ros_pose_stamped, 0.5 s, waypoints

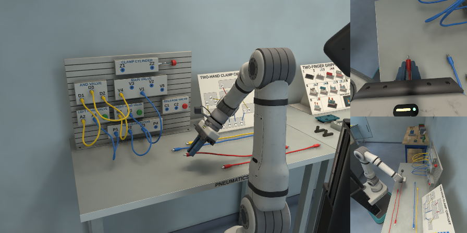R 319 -285 74, 55 29 -79, 47 -88 -1, 12. Base. Camera 149 679 606, 22 -90 -37, -97 -24 0
pose: {position: {x: 0.3195, y: -0.2853, z: 0.0740}, orientation: {x: -0.917, y: -0.226, z: -0.317, w: 0.082}}
gripper: {position: 0.0124}
base: {forward: 0.0000, left: 0.0000, turn_left: 0.000}

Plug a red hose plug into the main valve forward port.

pose: {position: {x: 0.4136, y: -0.2938, z: 0.1823}, orientation: {x: -0.950, y: 0.033, z: -0.311, w: -0.013}}
gripper: {position: 0.0000}
